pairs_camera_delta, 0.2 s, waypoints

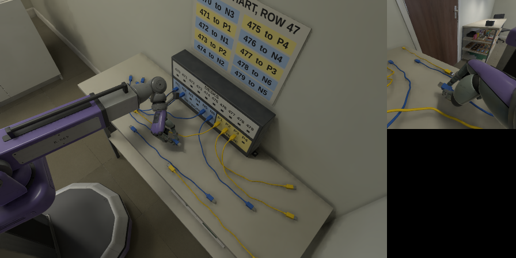R -81 49 958, 53 69 49, -46 72 -52, 0, tips 19 32 122, 18 57 121, 7 32 70, -8 29 64, -17 31 56. Base. Camera 873, 5 -56 -82

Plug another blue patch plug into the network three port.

position x=+3 y=-33 z=+9 rotation rx=+0.6 ry=-7.6 rz=-11.1 thumb thumb_x=+2 thumb_y=+23 thumb_z=-10 index index_x=+1 index_y=-15 index_z=-5 middle middle_x=+0 middle_y=+0 middle_z=+0 ring ring_x=+0 ring_y=+0 ring_z=-1 little little_x=+0 little_y=+0 little_z=+1 | base forward=+0 left=+0 turn_left=+0.0
